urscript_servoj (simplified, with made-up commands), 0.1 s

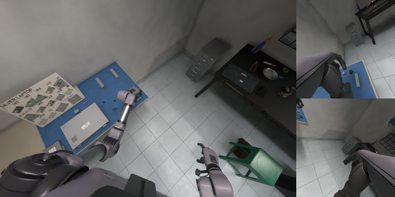R joints -52 28 136 1 -47 27, 231 -330 978, 0 0 -100, 100 0 0, 56, tips 15 -2 124, 25 95 126, 5 44 74, -11 40 66, -27 38 60. L joints 5 -3 88 7 -56 -16, 508 223 884, 1 -1 -100, -97 24 -1, 22, tips 15 -20 109, 23 -71 110, 5 -44 74, -11 -40 66, -27 -38 59. Torso joints 623. Base. Head 19 69. Camera 213 18 1710, 34 12 -93, 32 -95 0
right: servoj([-0.9092, 0.4808, 2.3696, 0.0089, -0.8125, 0.4743])
right: rq_move(106)
right: set_thumb([0.015, -0.002, 0.124])
right: set_index([0.025, 0.095, 0.126])
right: set_middle([0.005, 0.044, 0.074])
right: set_ring([-0.011, 0.040, 0.066])
right: set_little([-0.027, 0.038, 0.060])
left: servoj([0.0801, -0.0546, 1.5346, 0.1226, -0.9821, -0.2854])
left: rq_move(195)
left: set_thumb([0.015, -0.020, 0.109])
left: set_index([0.023, -0.071, 0.110])
left: set_middle([0.005, -0.044, 0.074])
left: set_ring([-0.011, -0.040, 0.066])
left: set_little([-0.027, -0.038, 0.059])
set_torso([0.623])
set_base([0.000, 0.000, 0.0000])
set_head([0.3286, 1.1994])

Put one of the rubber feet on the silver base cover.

right: servoj([-0.9088, 0.4826, 2.3697, 0.0100, -0.8132, 0.4753])
right: set_thumb([0.015, -0.001, 0.125])
right: set_middle([0.005, 0.043, 0.074])
right: set_little([-0.027, 0.038, 0.059])
left: servoj([0.1599, -0.0442, 1.4325, 0.1686, -0.9572, -0.3407])
left: rq_move(211)
left: set_thumb([0.015, -0.025, 0.109])
left: set_index([0.022, -0.067, 0.110])
left: set_ring([-0.012, -0.040, 0.066])
set_base([0.000, 0.000, 0.0001])
